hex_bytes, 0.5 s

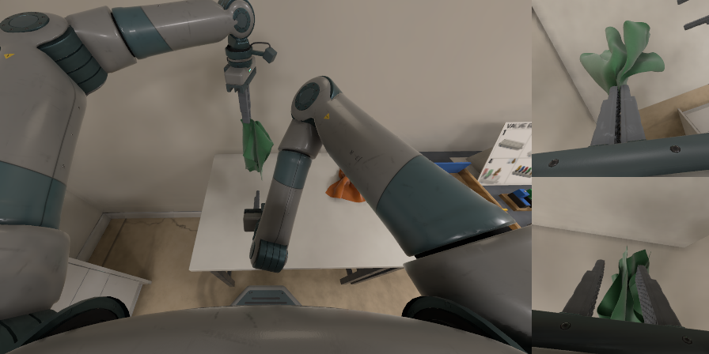R 1 537 336, -2 47 88, -100 0 -2, 45. L -64 352 524, 1 100 -1, -23 0 -97, 3. Base. Head 0 52. Camera 715, 0 79 61, 100 0 0

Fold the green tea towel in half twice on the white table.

8027BF82580A7B580BA507F57E37B380C7D35C1FBF800800800800800
